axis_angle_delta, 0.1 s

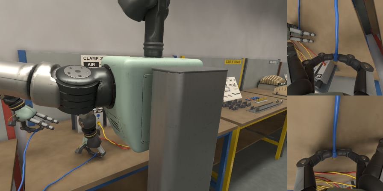R 373 105 0, 19 -19 -96, 84 55 6, 6, tips 0 -14 127, 23 103 128, 0 10 129, -23 104 128. L 525 340 132, 0 -42 -91, 60 73 -33, 7, tips 0 15 128, 23 -101 130, 0 -10 130, -23 -102 130. Base. Camera -389 336 527, 80 -55 -25, -56 -83 4

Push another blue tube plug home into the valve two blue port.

right position: 0.1 0.0 0.4; rotation: 0.28 -0.61 0.74 0.4; gripper: 0.0; thumb: 0.0 1.7 -1.0; index: 0.0 0.0 0.0; middle: 0.0 -2.6 -2.0; ring: 0.0 0.0 0.0
left position: 0.0 0.0 0.0; gripper: 0.0; thumb: 0.0 -1.5 -0.9; index: 0.0 0.0 0.0; middle: 0.0 2.4 -1.8; ring: 0.0 -0.2 -0.1
base: 0.0 0.0 0.0
